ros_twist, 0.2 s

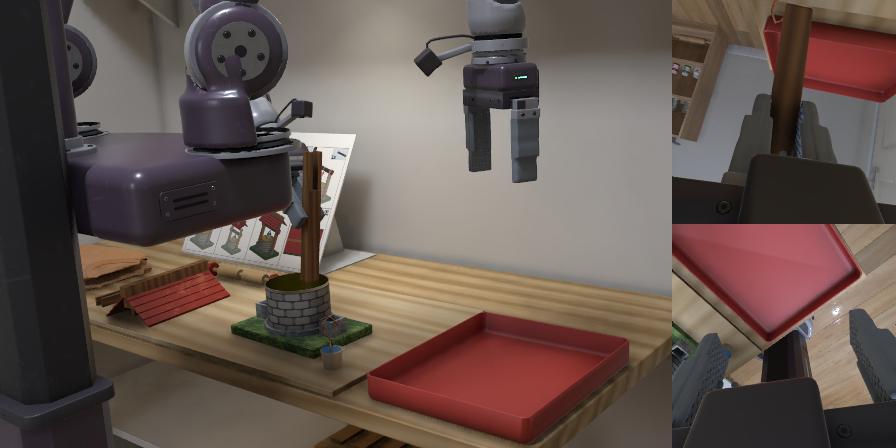R 312 -372 294, 0 0 -100, -49 -87 0, 94. L 281 -68 211, -19 -69 -70, 98 -18 -9, 21. Base. Camera -570 -891 460, 72 65 -22, 66 -75 -7

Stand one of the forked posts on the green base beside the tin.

right_twist: {linear: {x: 0.000, y: 0.000, z: 0.000}, angular: {x: 0.00, y: 0.00, z: 0.00}}
right_gripper: {position: 0.094}
left_twist: {linear: {x: 0.084, y: 0.002, z: -0.146}, angular: {x: -0.16, y: -0.24, z: 0.38}}
left_gripper: {position: 0.000}
cmd_vel: {linear: {x: 0.000, y: 0.000}, angular: {z: 0.00}}
